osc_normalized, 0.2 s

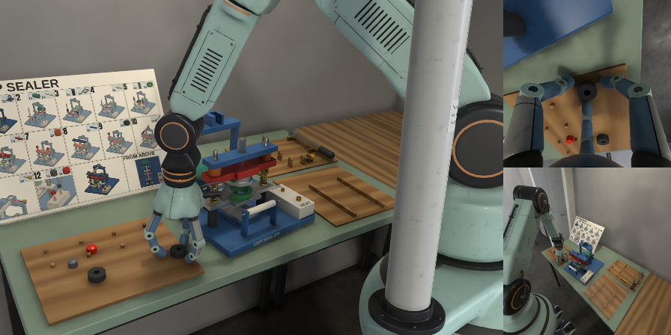R 352 275 24, 0 0 -100, -66 75 0, 46, tips 0 -31 146, 27 15 147, -27 15 146. Base. Camera -325 650 571, 71 -57 -43, -60 -80 7

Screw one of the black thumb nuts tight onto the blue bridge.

[0.000, 0.000, 0.000, 0.000, 0.000, 0.000, 0.48, 0.000, 0.026, 0.000, -0.028, -0.012, 0.004, 0.027, -0.013, -0.001, 0.000, 0.000, 0.000]
